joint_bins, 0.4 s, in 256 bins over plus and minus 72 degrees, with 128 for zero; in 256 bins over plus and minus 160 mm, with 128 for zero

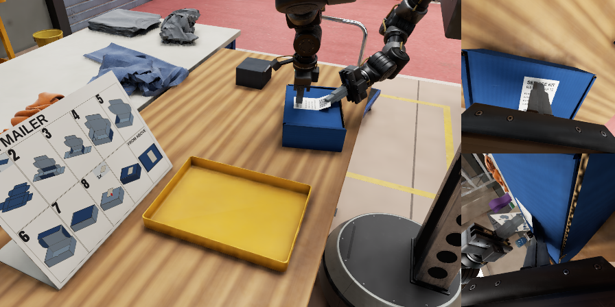R joints 26 23 -98 110 35 -30 -51, 368 68 97, 58 74 -35, -41 -10 -91, 0. L joints 84 21 -116 106 -52 -14 4, 456 103 101, 5 -20 -98, 24 -95 20, 0. Torso joints 876. Base. Camera 257 1105 635, 32 -73 -60, -92 -40 0

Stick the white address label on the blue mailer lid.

128 128 128 128 128 128 128 0 127 128 128 128 128 127 128 0 128 128 128 128
